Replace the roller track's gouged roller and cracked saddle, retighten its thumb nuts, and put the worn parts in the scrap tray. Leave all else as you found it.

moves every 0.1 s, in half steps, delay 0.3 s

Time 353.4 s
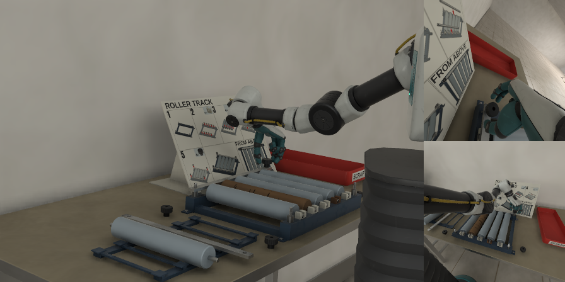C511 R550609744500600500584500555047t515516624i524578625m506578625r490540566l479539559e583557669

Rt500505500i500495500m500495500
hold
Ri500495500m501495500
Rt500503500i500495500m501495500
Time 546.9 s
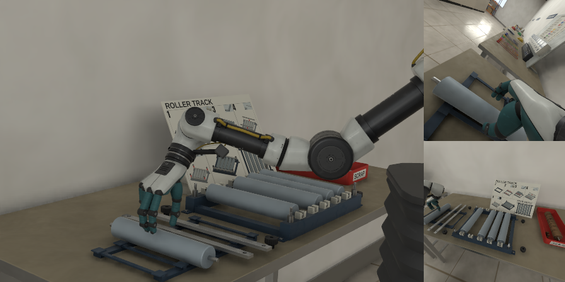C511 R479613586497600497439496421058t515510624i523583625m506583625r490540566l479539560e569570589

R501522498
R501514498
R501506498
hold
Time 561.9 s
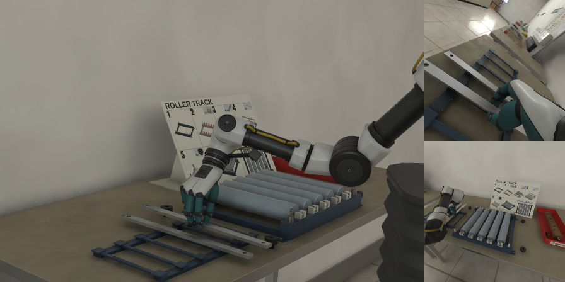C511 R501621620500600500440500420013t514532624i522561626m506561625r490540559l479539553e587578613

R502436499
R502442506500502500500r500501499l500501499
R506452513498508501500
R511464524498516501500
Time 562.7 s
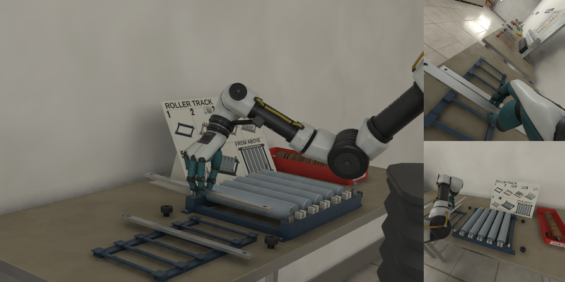C511 R502601624500600500435500424013t514532624i523561626m506561625r490541557l479541551e587575618

R518492543500528500500
R520492544500530500500
R518492545502530499500
R518492543502528499500
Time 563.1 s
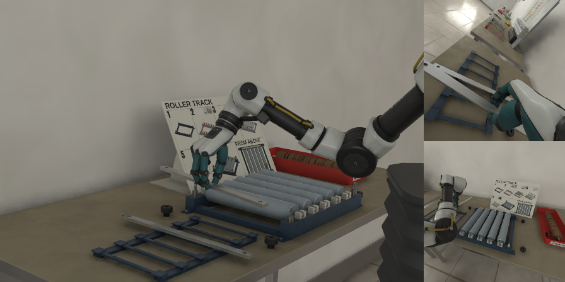C511 R505600632500600500422500438014t514532624i523561626m506561625r490542556l478542551e593575625

R518492543500528500500
R518490543501528502500
R518492543500528500500
R518492545502528499500
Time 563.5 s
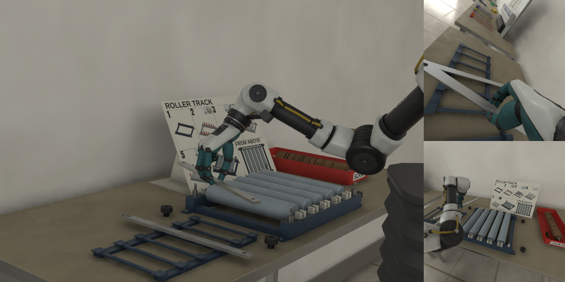C511 R508599641500600500411500454014t514532624i523561626m506561625r490542556l478542551e600574631

R518492545500530500500
R519492547501530502500
R517492549500528500500
R518494551502528499500
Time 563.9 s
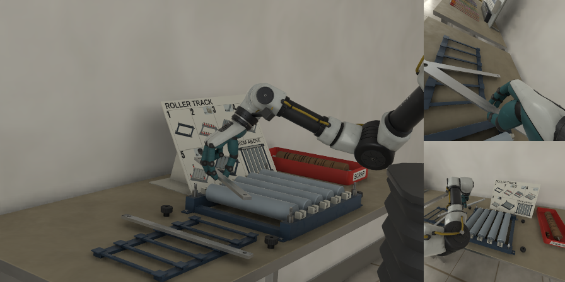C511 R511599650500600500404500472013t514532624i523561626m506561625r490542556l478542551e606572636

R514496554502530499500
R514496554500530500500
R513496557500528500500
R514496558500528500500
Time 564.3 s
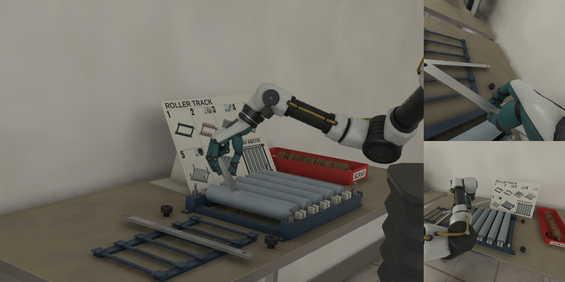C511 R514598660500600500400500491013t514532624i523561626m506561625r490542556l478542551e612569641

R514496558502528499500
R514496558502528499500
R516496558502528499500
R516496558501530502500
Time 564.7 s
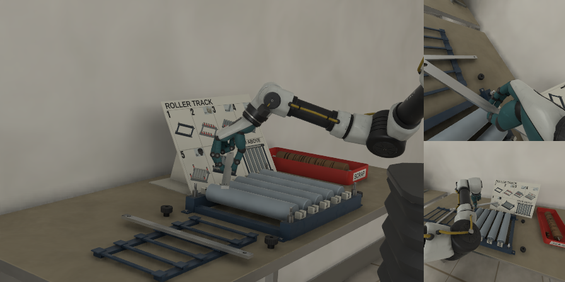C511 R517598671500600499400500510013t514532624i523561626m506561625r490542556l478542551e615566645

R516496558501530502500
R514498558502530499500
R514498558502528499500
R513498557502528499500
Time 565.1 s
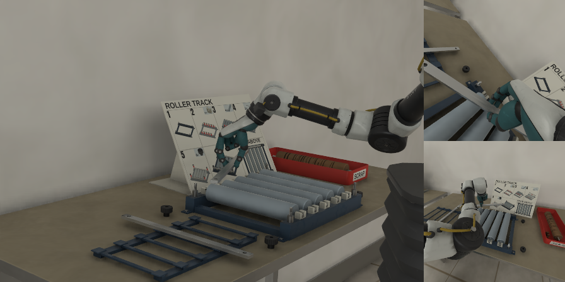C511 R519598683500600500404500529013t514532624i523561626m506561625r490542556l478542551e617564647

R513496557500528500500
R511498557500528500500
R507504556500524500500
R503514551502520499500
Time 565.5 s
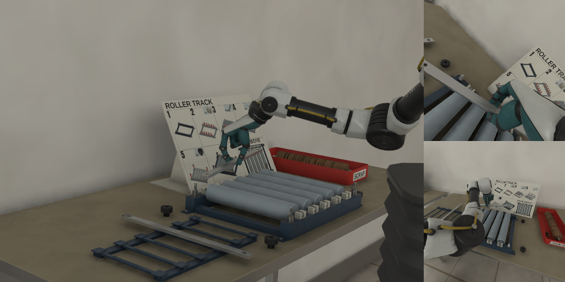C511 R522599695500600500411500546013t514532624i523561626m506561625r490542556l478542551e616562648

R499524544502514499500
R498528530504508499500
R499530513
R501522502
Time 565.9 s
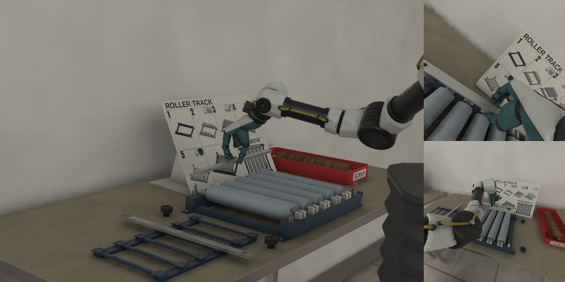C511 R523601705500600500419501559013t514532624i523561626m506561625r490542556l478542551e610562647

hold
hold
hold
hold
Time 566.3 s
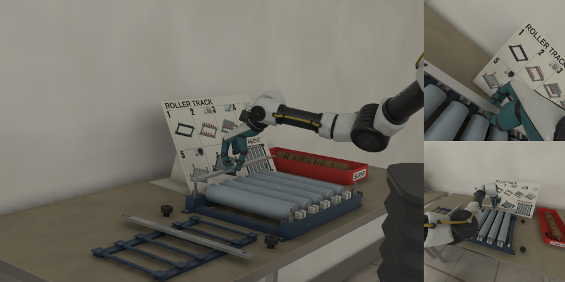C511 R522607709501600500421500561013t514532624i523561626m506561625r490542556l478542551e606563645

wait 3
R503496497500502500500
R503496497500504500500
hold
hold
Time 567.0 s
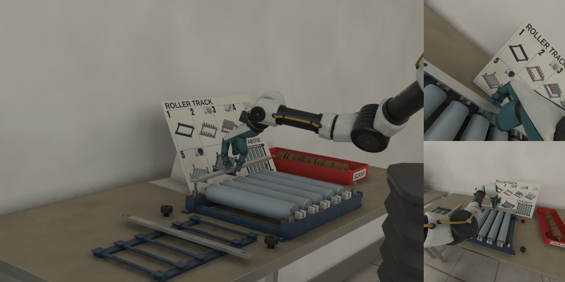C511 R522607709501600501421500561013t514532624i523561626m506561625r490542556l478542551e606563645

R501496496
R501498496
R501498498
R501498498
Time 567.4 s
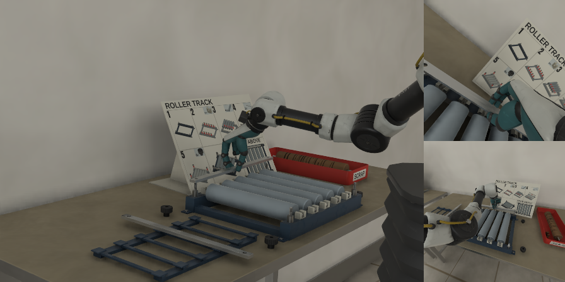C511 R522608709501600501422500562013t514532624i523561626m506561625r490542556l478542551e606563644

R501498498
R503500497
hold
R503498497
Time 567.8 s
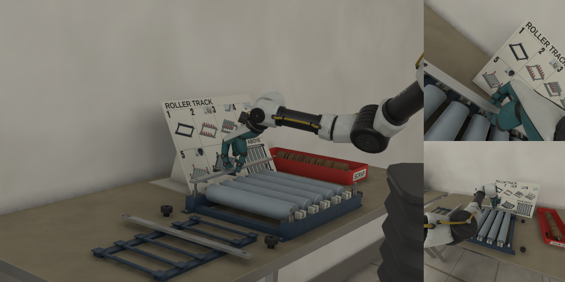C511 R522608709501600501422500562013t514532624i523561626m506561625r490542556l478542551e605563644

R501496498
hold
hold
hold
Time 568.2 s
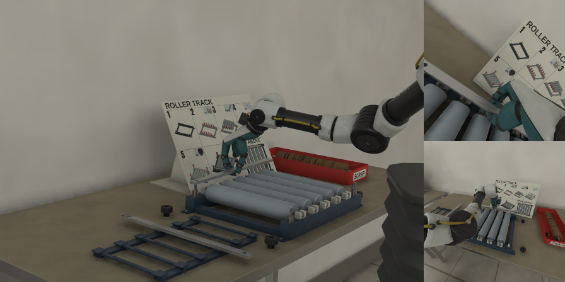C511 R522609709501600501422500562013t514532624i523561626m506561625r490542556l478542551e605564644

hold
R501496496
R500496494t504533485m499484492r500501500
hold
R501494496
hold
R501496498
hold
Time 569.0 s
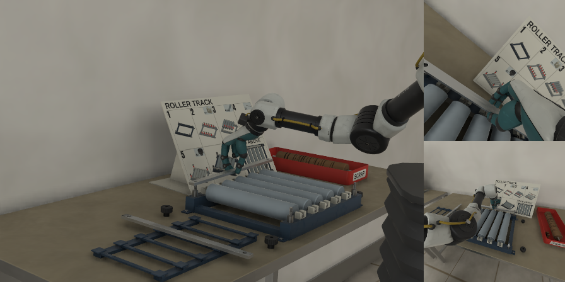C511 R522609708501600501422500562013t514532624i523561626m505561625r490542556l478542551e605564644

hold
hold
hold
hold
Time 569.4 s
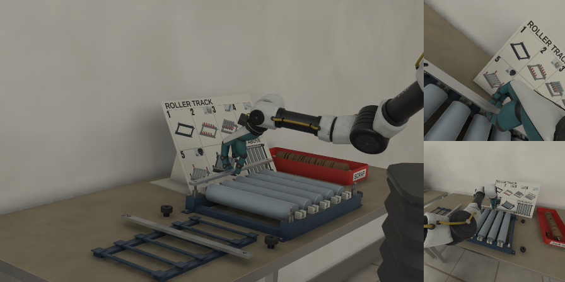C511 R522609708501600501422500562013t514532624i523561626m505561625r490543556l478542551e605564644

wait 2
R502496499
hold
R501498498499500502500
hold
R503498497
R503496497498500501500
R503498497
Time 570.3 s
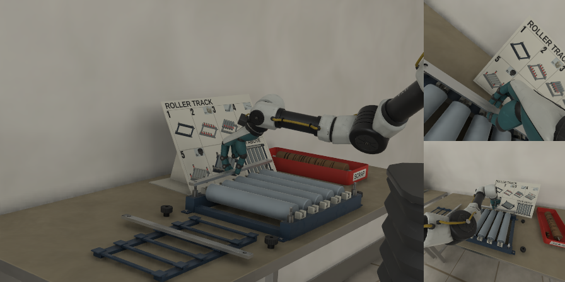C511 R522610708500600500422500562013t514532624i523561626m505561625r490543556l478542551e605564644

hold
hold
R503496497
hold
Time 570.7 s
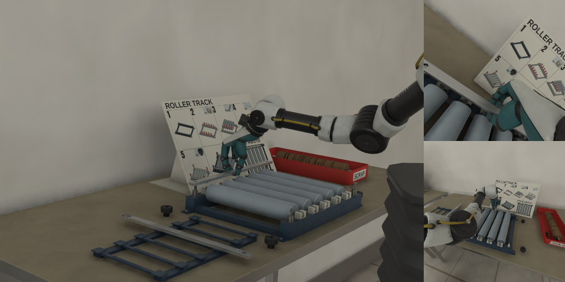C511 R522610708500600499422500562013t514532624i523561626m505561625r490543556l478542551e605564644

hold
hold
hold
hold
R501494498501498502500
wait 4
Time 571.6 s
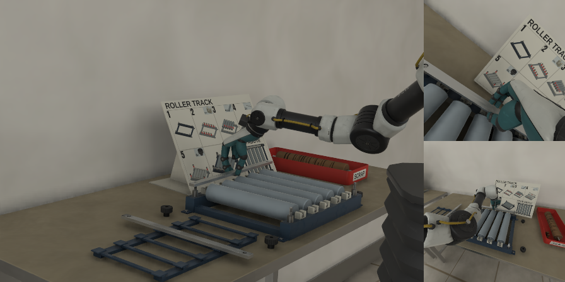C511 R522611708499600499421500562013t514532624i523561626m505561625r490543556l478542551e605564644

hold
hold
hold
hold
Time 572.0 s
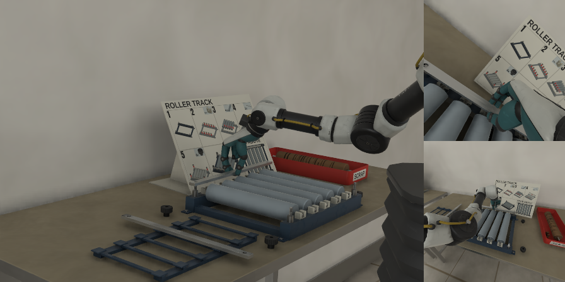C511 R522611708499600499421500562013t514532624i523561626m505561625r490543556l478542551e606564644

R501496498t501517494i499490496m501492496
Rt500499500i500499500m500499500
Rt500498500i500502500m500502500
R503496497t500497500i500504500m499504500
Rt500492500i500510500m500510500r500499502l500499501
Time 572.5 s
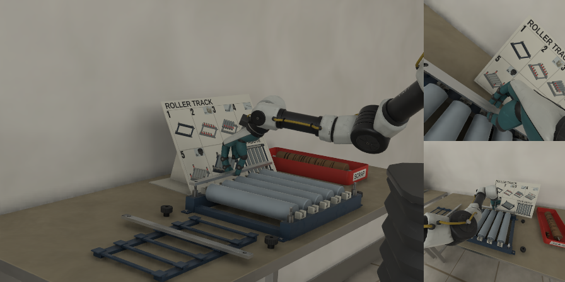C511 R522611709499600499421500562014t514532624i523561626m505561625r490543556l478542551e605564644

Rt501492500i500509500m501508500r500497503l500498505
Rt501493500i501505500m501504500r500498506l500499504
R501496498t501497500r500499504l501498504
R501494498t501500500m501500500r500500503l501499504
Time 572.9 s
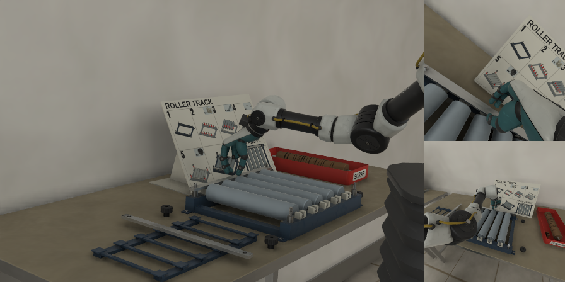C511 R522610709499600499421500562023t514528624i523566626m505566625r490542556l478541551e605564644

R501492498t500501500r500500502l501499504
R501490498r500500502
R503490497t500501500r500500502
R503484497r500500502
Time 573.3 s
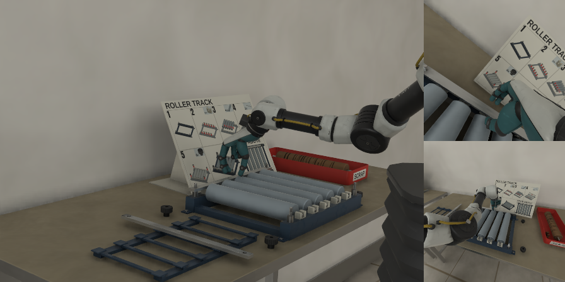C511 R522610709499600499421500562034t515521624i524571626m506571625r490540562l479539556e605564644

R503472497r500500502
R501460498
R499456498498500501500
R499464496
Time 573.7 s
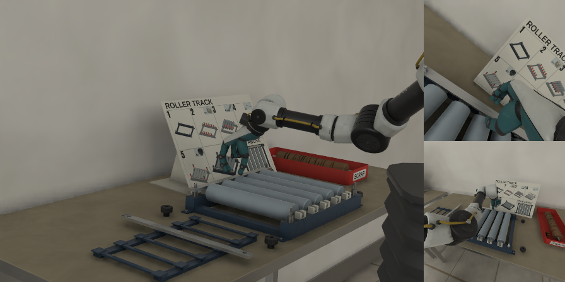C511 R522609709499600499421500562033t515523624i524571626m506571625r490540564l479539559e606563644

R501476498
R501490498
hold
hold
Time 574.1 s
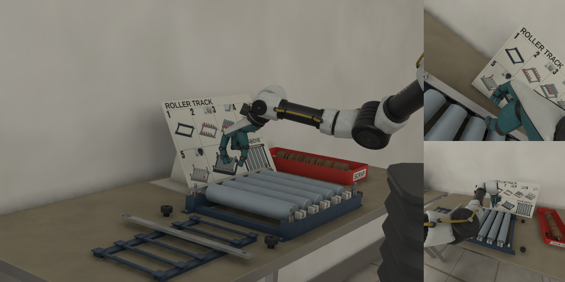C511 R522603709499600498421500562033t515523624i524571626m506571625r490540566l479539559e607561646

hold
R497496480502492499500t500497500i500503499m500503500
R492494463502484499500
R485494438500474500500i500502500
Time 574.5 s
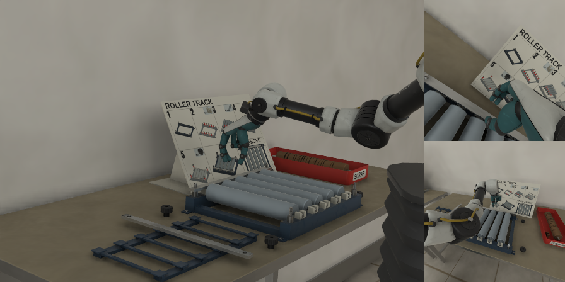C511 R522602709499600498421500562033t515523624i524571626m506571625r490540566l479539559e606561646

R479492423500466500500
R475492414500460500500
R475492414502460499500
R474492412500460500500
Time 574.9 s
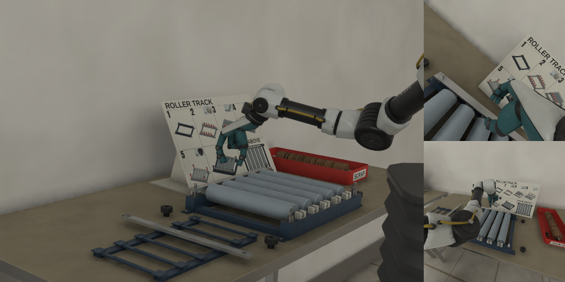C511 R520601701499600499414500552038t515520624i524574625m506574625r490540566l479539559e608562646

R474492410500460500500
R474490412500458500500
R475492414500460500500
R475494414500460500500
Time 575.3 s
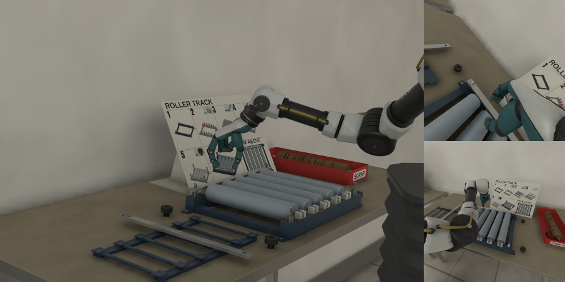C511 R515601685500600500404500528038t515520624i524574626m506574625r490540566l479539559e609565644

R474496412500460500500
R474500410500460500500
R474502410500460500500
R476506409500460500500
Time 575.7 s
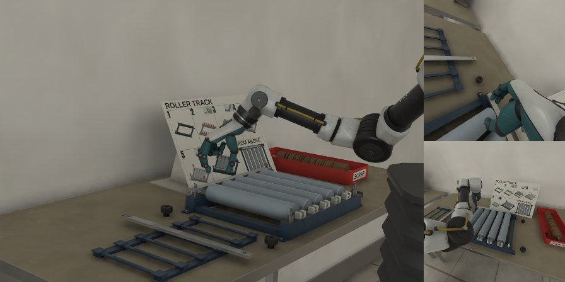C511 R510600669500600500400500501038t515520624i524574626m506574625r490540566l479539559e606568640

R476506411500460500500
R474508410500460500500
R473508408498460501500
R473508408500460500500
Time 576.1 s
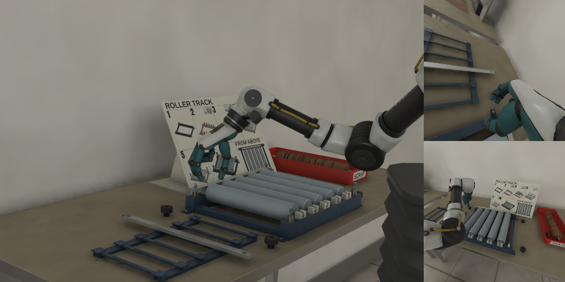C511 R504601652500600500403500475038t515520624i524574626m506574625r490540566l479539559e600572633

R476506409500460500500
R476506409500460500500
R474506410500460500500
R474510412500460500500
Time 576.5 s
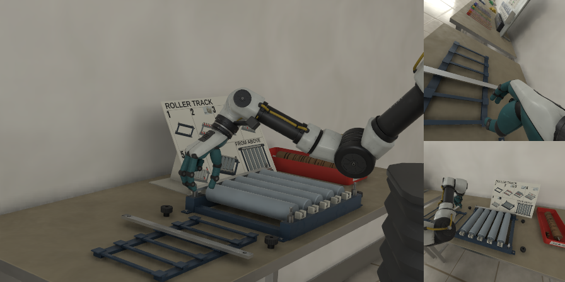C511 R499604635500600500413500450038t515520624i524574626m506574625r490540566l479539559e592575623

R476516417500462500500
R479536431500472500500
R483556444500482500500
R490560461500490500500
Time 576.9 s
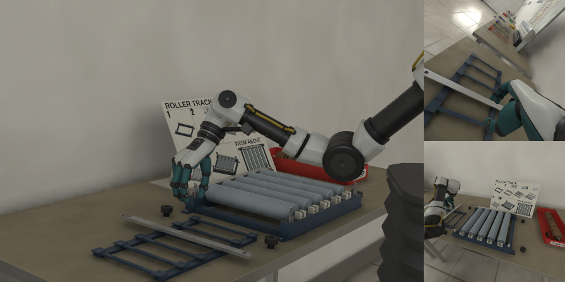C511 R494606618500600500430500429038t515520624i524574626m506574625r490540566l479539559e582575612

R493546475500494500500
R496524486
R498508494
hold
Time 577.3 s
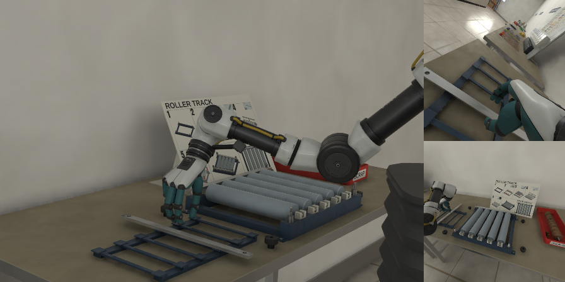C511 R491616608500600500439500421038t515520624i524574626m506574625r490540566l479539559e577574604

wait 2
R504502499
R502506499
R502514499
R500516500
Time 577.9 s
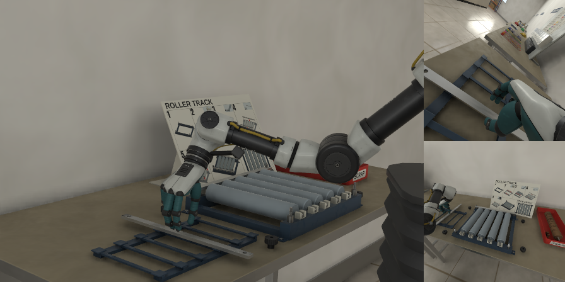C511 R490619608500600500439500421038t515520624i524574626m506574625r490540566l479539559e577574602

R500518500
R500516500
R499514498
R501510498
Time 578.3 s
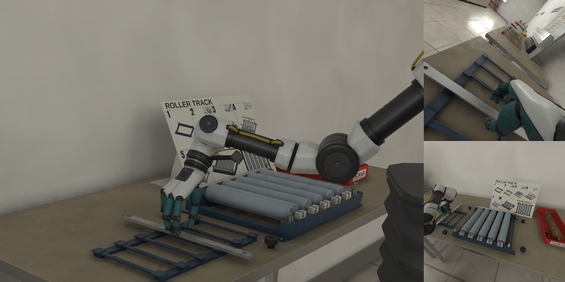C511 R490622608500600500439500421038t515520624i524574626m506574625r490540566l479539559e577574602

hold
R502498499
hold
hold
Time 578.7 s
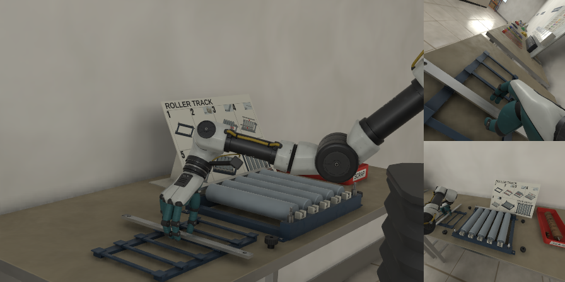C511 R490625608500600500439500421038t515520624i524574626m506574625r490540566l479539559e576574602

Rt500505500i500495500m500496500
hold
Rt500505500i500494500m500496500
Rt500504500i500494500m500496500
Rt500504500i500494500m500496500
Ri500494500m500496500
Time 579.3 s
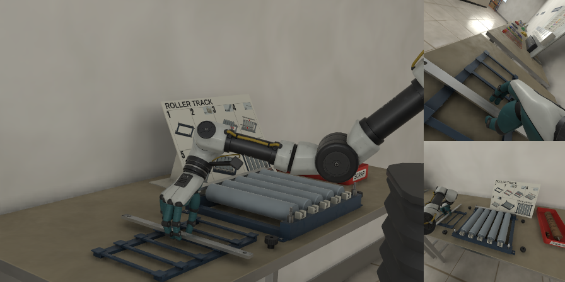C511 R490625608500600500439500421030t515524624i524569626m506570625r490540566l479539559e576574602

Rt500504500i500494500m500496500
Rt500504500i500496500m500496500
Rt500501500i500500499m500496500
Rt500499500m500495500
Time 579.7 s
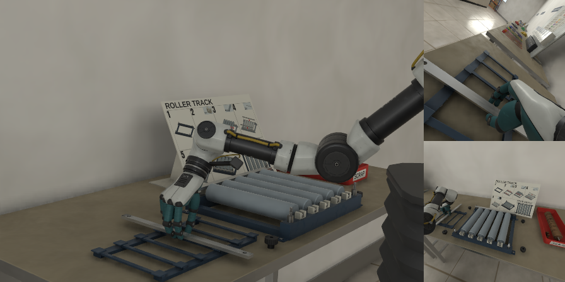C511 R490625608500600500439500421021t515528624i524562626m506566625r490540566l479539559e576574602

Rm500495500
Rt500508498i499495499m500498499
Rt502523493i498489497m499493496r500501498l500501498
Rt504534486i497484494m499488493r500500497
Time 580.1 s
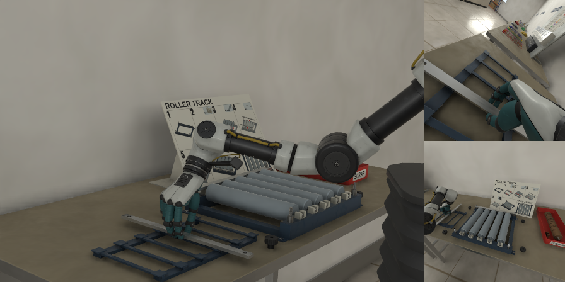C511 R490625608500600500439500421018t515528625i524562625m507561625r490540566l479539559e576574602

Rt504535484i497483493m499486492r500500497l501500497
Rt504534485i497482493m499485493r500500497l501500498
R501486498r500500497l501501498
R501472498r500500497l500500498
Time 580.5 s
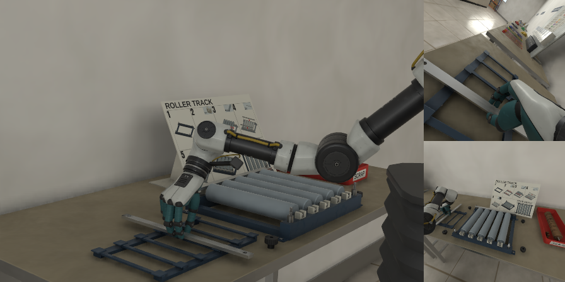C511 R490625608500600500439500421014t515531624i523560625m506560625r490540564l479540557e576574602

R501454498t504533485r500500497l500500498
R503442495
R503434495r500501497l500501498
R501432498
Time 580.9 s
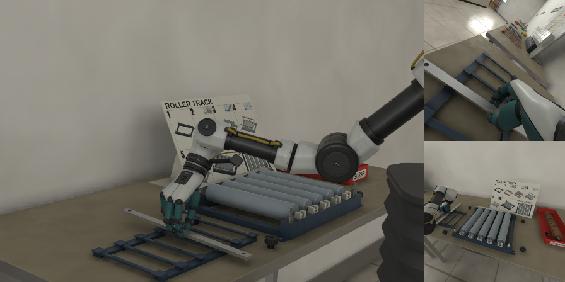C511 R490622608500600500439500421014t515532624i522561625m506560625r490540560l479540554e576574602

R502436501
R503442505r500501499l500501499
R509452510500506500500
R513462519500514500500
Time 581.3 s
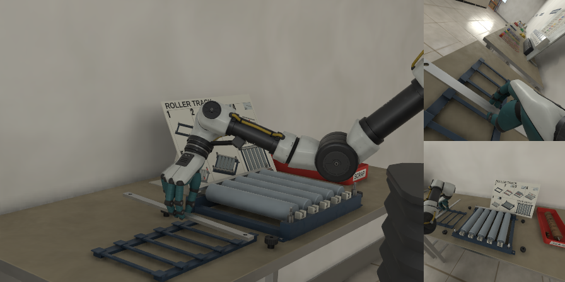C511 R490611608500600500439500421014t515532624i522561625m506561625r490541557l479541552e576574603

R522474529500520500500m500485492r499501499
R527482538500524500500
R530488544500528500500
R529492546500528500500
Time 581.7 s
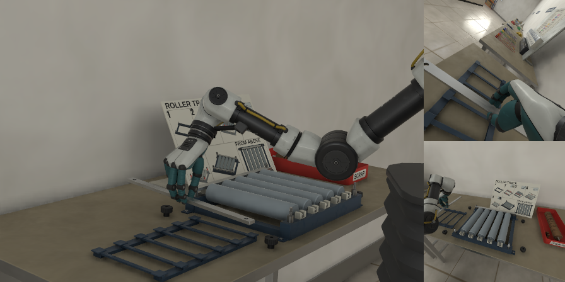C511 R491603611500600500435500424014t515532624i522561625m506561625r490542557l478541551e577573606

R528492544500528500500
R528492544500528500500
R530492544500528500500
R529492546500528500500
